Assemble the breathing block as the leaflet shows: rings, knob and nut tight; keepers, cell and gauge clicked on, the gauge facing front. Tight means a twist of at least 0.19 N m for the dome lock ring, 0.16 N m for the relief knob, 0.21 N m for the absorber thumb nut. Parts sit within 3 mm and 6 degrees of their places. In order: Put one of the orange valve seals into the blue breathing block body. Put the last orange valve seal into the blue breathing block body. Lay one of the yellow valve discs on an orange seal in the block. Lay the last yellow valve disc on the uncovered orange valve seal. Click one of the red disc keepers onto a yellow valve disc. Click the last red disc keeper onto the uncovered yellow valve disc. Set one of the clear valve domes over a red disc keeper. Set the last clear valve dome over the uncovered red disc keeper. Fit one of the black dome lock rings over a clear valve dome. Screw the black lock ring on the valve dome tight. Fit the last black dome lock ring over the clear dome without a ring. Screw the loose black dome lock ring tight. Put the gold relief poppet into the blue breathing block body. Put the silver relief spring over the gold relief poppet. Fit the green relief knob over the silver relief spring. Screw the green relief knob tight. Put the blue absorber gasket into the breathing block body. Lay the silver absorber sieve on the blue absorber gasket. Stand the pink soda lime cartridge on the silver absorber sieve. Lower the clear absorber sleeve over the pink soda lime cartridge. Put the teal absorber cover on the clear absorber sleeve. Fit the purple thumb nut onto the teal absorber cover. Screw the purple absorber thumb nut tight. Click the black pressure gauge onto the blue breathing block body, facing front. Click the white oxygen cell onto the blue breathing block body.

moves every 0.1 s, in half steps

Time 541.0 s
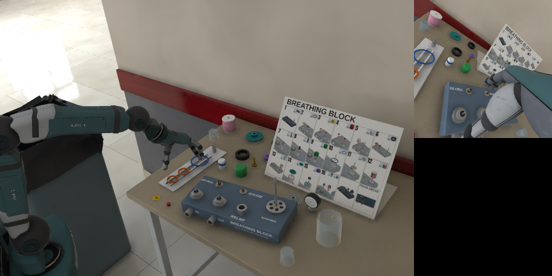C533 R460696526500600500591500541096t515488623i521606624m504606625e355626476

hold
R500498500
R500492500e500492500
R500486500e500484500
R500478500e500476500
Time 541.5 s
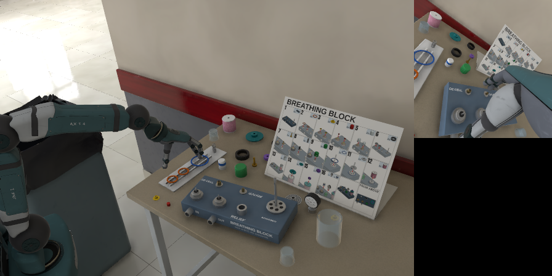C533 R460694526500600500591500541096t515488623i521606624m504606625e355625476

R500472500e500472500
R500464500e500464500
R500460500e500460500
R500452500e500458500
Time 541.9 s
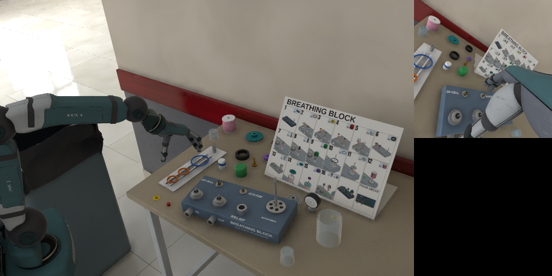C533 R460688526500600500591500541096t515488623i521606624m504606625e355617476

R500450500e498458500
R500452500e498458500
R500454500e500458500
R500458500e500458500
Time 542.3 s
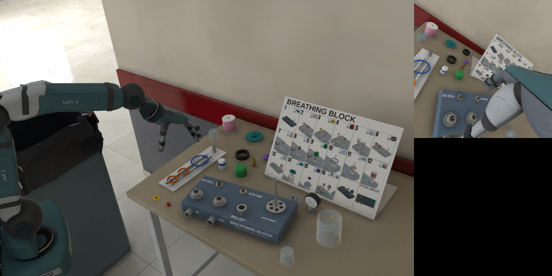C533 R460676526500600500591500541096t515488623i521606624m504606625e355608476

R500460500e500458500
R500458500e500458500
R500460500e500458500
R500458500e500458500
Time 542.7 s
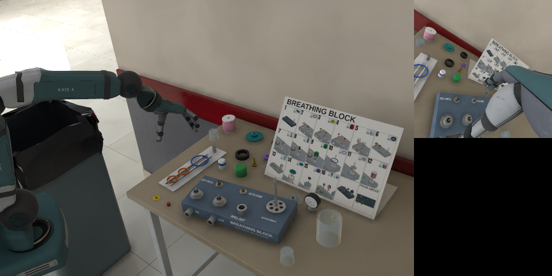C533 R460668526500600500591500541096t515488623i521606624m504606625e355599476

R500460500e500458500
R500458500e500458500
R500458500e500458500
R500460500e500458500
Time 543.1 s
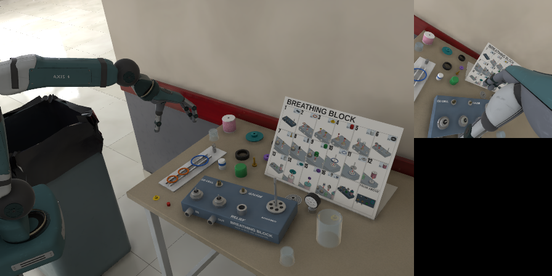C533 R460658526500600500591500541096t515488623i521606624m504606625e355590476

R500456500e500458500
R500456500e500458500
R500460498e500458500
R500458500e500458500
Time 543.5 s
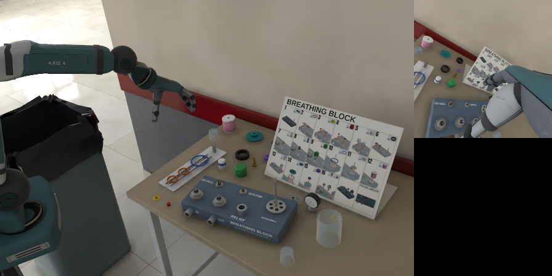C533 R460649526500600500591500541096t515488623i521606624m504606625e355581476

R500458500e500458500
R500458500e500458500
R500458500e500458500
R500458500e500458500
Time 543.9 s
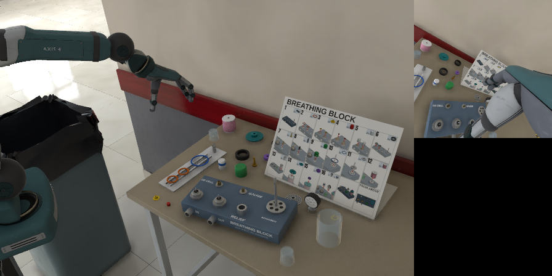C533 R460640526500600500591500541096t515488623i521606624m504606625e355572476

R500458500e500458500
R500460500e500458500
R500458500e500458500
R500458500e500458500
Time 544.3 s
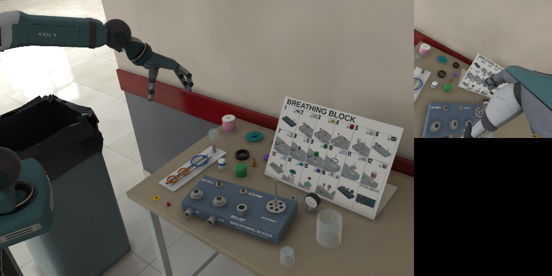C533 R460631526500600500591500541096t515488623i521606624m504606625e355563476

R500458500e500458500
R500458500e500458500
R500460500e500458500
R500458500e500458500
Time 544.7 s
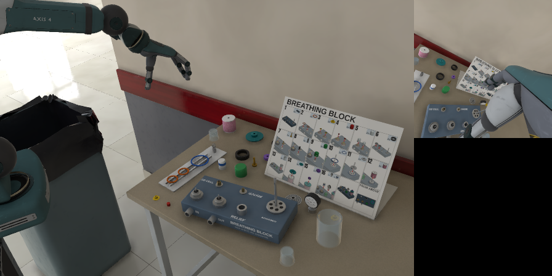C533 R460622526500600500591500541096t515488623i521606624m504606625e355554476

R500458500e500458500
R500456498e500458500
R500458498e500458500
R500460500e500458500
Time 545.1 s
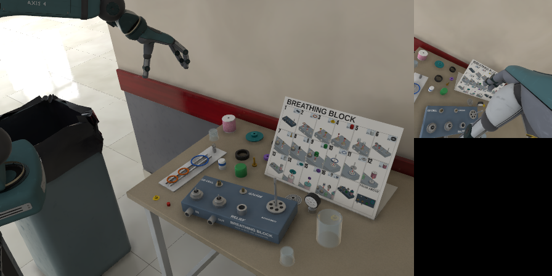C533 R460613526500600500591500541096t515488623i521606624m504606625e355545476

R500464500e502458500
R500470500e502458500
R500478500e502470500
R500486500e500482500
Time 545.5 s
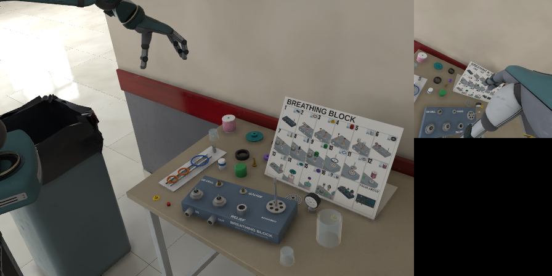C533 R460607526500600500591500541096t515488623i521606624m504606625e355537476

R500492500
hold
hold
hold
B500500499
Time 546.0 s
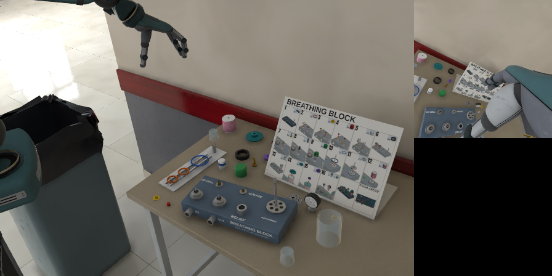C533 R460606526500600500591500541096t515488623i521606624m504606625e355536476

B500500492
B500500481
B500500469
R502500498 B500500458
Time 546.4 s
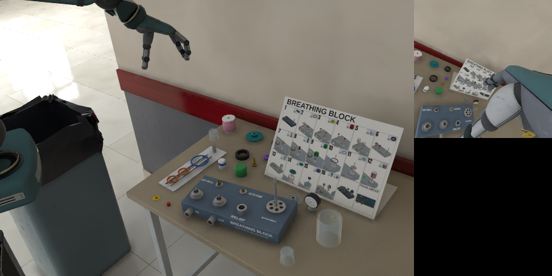C533 R463606520500600500593500536096t515488623i521606624m504606625e356536475

B500500449
R500500498 B500500440
B500500433
B500500426
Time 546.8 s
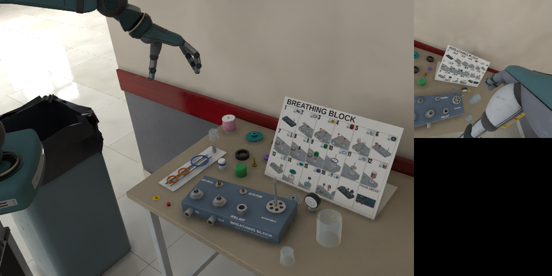C533 R470606496500600500598500520096t515488623i521606624m504606625e357536471

R500500498 B500500422
B500500420
B500500420
B500500422
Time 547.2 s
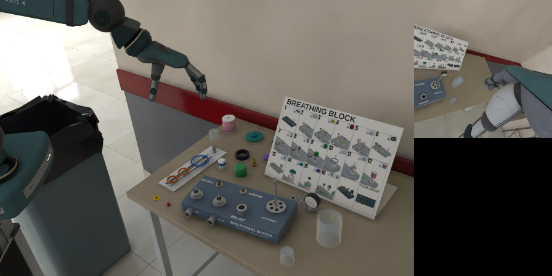C533 R473606463500600500600500496096t515488623i521606624m504606625e358536465

B500500426
B500500430
B500500437
B500500445
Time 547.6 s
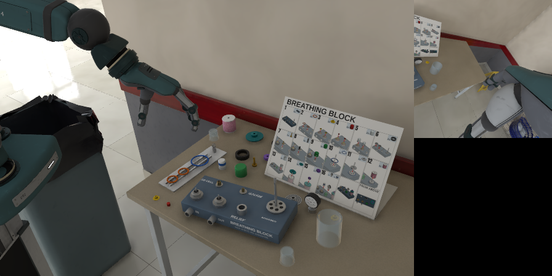C533 R470606434500600500597500475096t515488623i521606624m504606625e357536460

R500498500 B500500455
B500500465
B500500477
R500500502 B500500489
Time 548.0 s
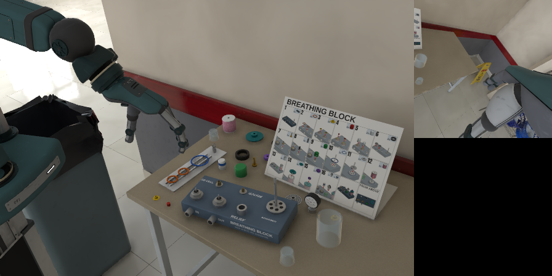C533 R466606420500600500594500465096t515488623i521606624m504606625e356536457

B504500498
R500500502 B514500501
B527500501
B539500500
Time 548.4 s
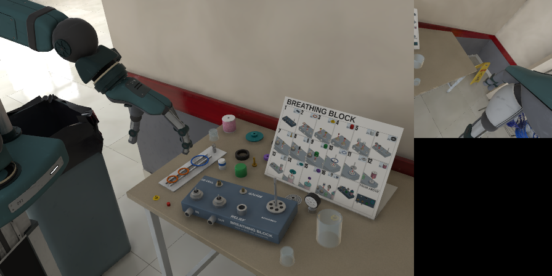C533 R469605417500600500594500465096t515488623i521606624m504606625e361536455

B549500500
B556500501
B562500501
B565500501
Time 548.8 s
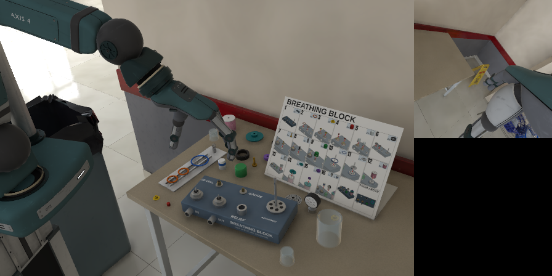C533 R492606409500600500594500465096t515488623i521606624m504606625e383536447

B565500500
B562500500
B556500500
B547500500
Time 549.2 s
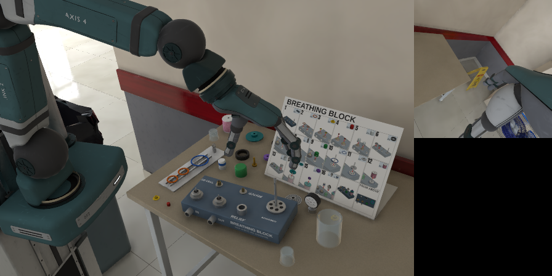C533 R517606399500600500594500465096t515488623i521606624m504606625e407536437

B537500500
B525500500
B513500500
B504500503
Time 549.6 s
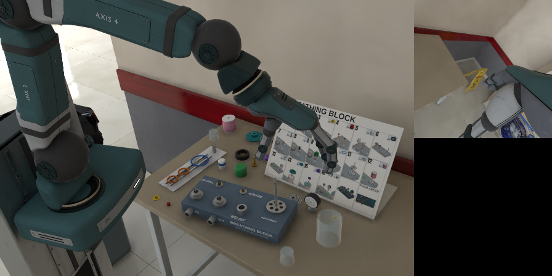C533 R528606395500600500594500465096t515488623i521606624m504606625e418536433

B500500509
B499500518
B499500527
R502500500 B500500536
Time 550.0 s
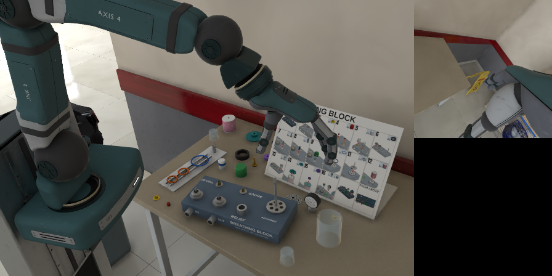C533 R530606402500600500595500469096t515488623i521606624m504606625e419536434

B500500543
R500500502 B500500550
B500500557
B500500563
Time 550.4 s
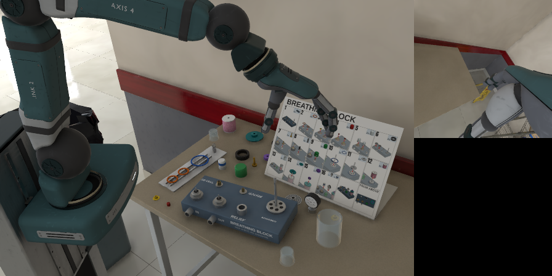C533 R534606422500600500599500483096t515488623i521606624m504606625e420536438

B500500569
B500500574
R500500502 B500500578
B500500580
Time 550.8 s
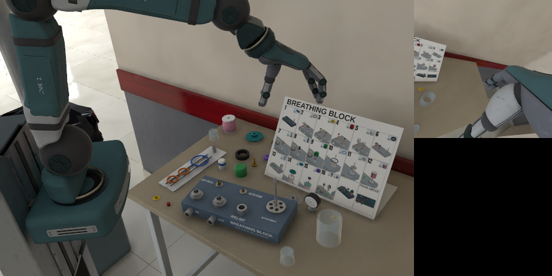C533 R535606452500600500600500505096t515488623i521606624m504606625e420536443

B500500582
B500500583
B500500584
B500500584
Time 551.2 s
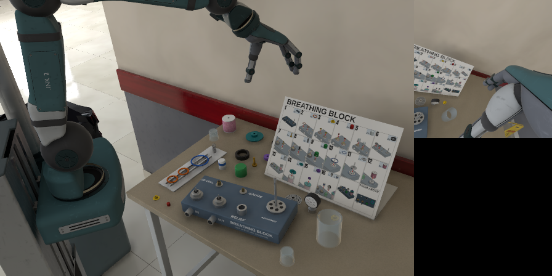C533 R529606487500600500596500529096t515488623i521606624m504606625e419536450

B500500582
B500500580
B500500576
B500500572
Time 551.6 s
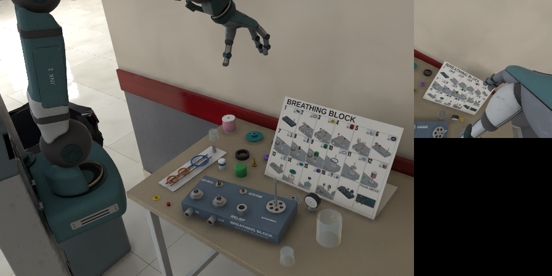C533 R514606517500600500586500551096t515488623i521606624m504606625e416536455

B500500567
B500500562
B500500556
B500500548
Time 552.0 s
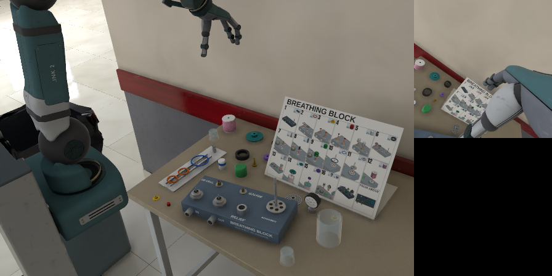C533 R498606538500600500575500566096t515488623i521606624m504606625e414536459

B500500540
R502500498 B500500532
B500500525
B500500516
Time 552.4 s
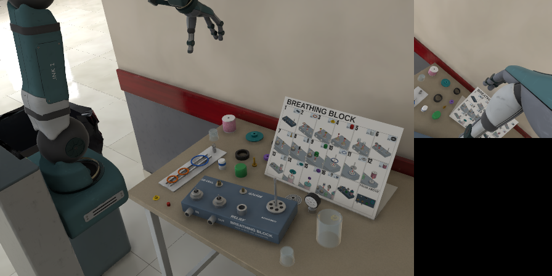C533 R488606548500600500568500573096t515488623i521606624m504606625e412536461

B500500507
hold
hold
B500500500
R500500500i498500500m500487500
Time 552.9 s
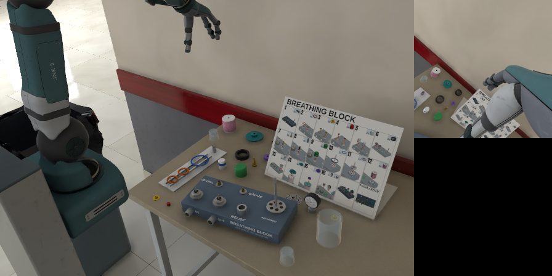C533 R487606549500600500567500574096t515488623i521606624m504606625e412536461

Ri496500500m500461491
Ri495500500m501443468
Rm502452453
Ri498500500m502475459
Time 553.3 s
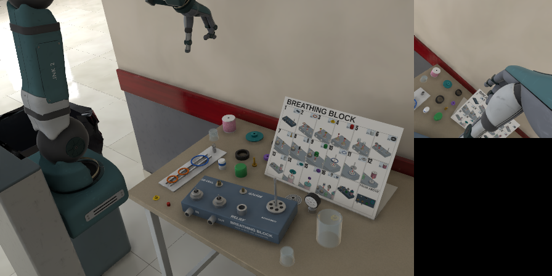C533 R487606549500600500567500574074t515488623i517605624m505550597e412536461

hold
hold
Rm500500498
R498506500
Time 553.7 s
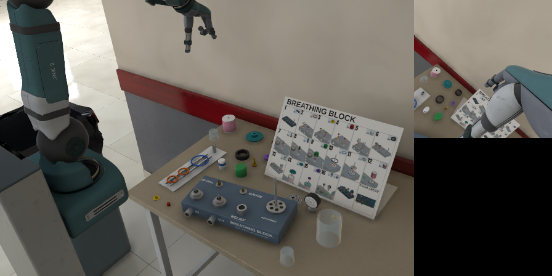C533 R487606549500600500567500574071t515488623i516605624m506543575e412536461

R492520501498496498500
R485536504498492498500t500502501i500498501
R479554507497488495500t500507502i500494502m500500498
R474568508495484493500t500502501i500498501m500500499
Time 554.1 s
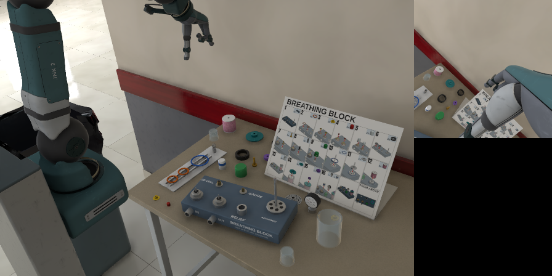C533 R484613550502600498563500578069t515490624i516603625m506543574e412536462

R472572508495482493500i499500500
R470572510495482493500t500499500i499501500m500500501
R470572510495482493500
R470572510495482493500t500501500i500499500
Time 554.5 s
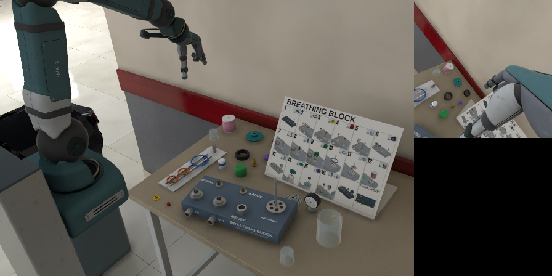C533 R479627551507600496553500585067t515491624i515602625m506543574e414537465

R470572510497484493500
R469572507497484493500t500502500i500499500
R468572509497482493500
R470572510497482493500t500502501i500497501
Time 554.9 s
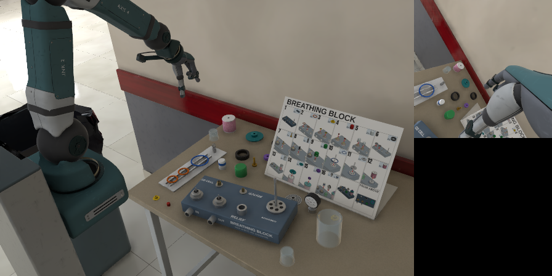C533 R472644553514599494540500592065t515492624i515601625m506543574e417538471

R470572510497482493500t500505502i500493502m500500499
R470572508497482493500t500501501i500497501m500501500
R470572508499484492500t500506501i500491501m500500499
R470572508499484492500t500500499i500501500m500500501
